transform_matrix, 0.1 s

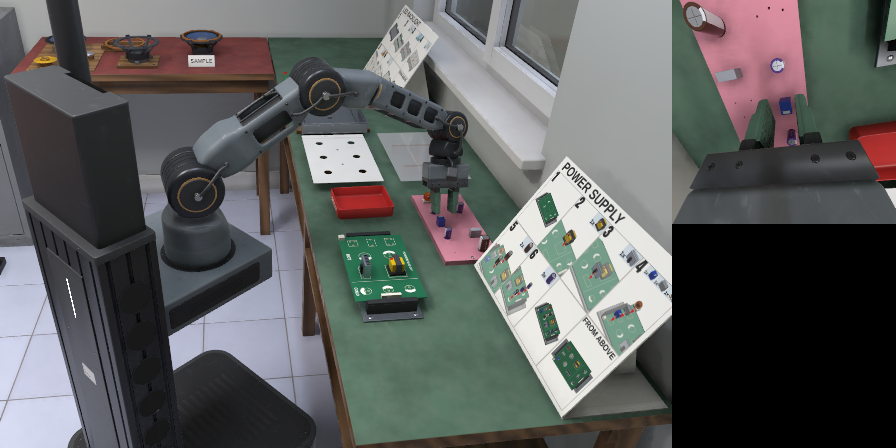R 537 -305 63, -20 -25 -95, -77 63 0, 28. Base. Camera -571 -924 790, 64 55 -53, 67 -74 5
matrix: -0.599 -0.774 -0.204 0.537 -0.734 0.633 -0.246 -0.305 0.320 0.003 -0.947 0.063; gripper: 0.028
base: 0.000 0.000 0.000

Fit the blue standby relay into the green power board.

matrix: -0.599 -0.774 -0.204 0.537 -0.734 0.633 -0.246 -0.305 0.319 0.002 -0.948 0.059
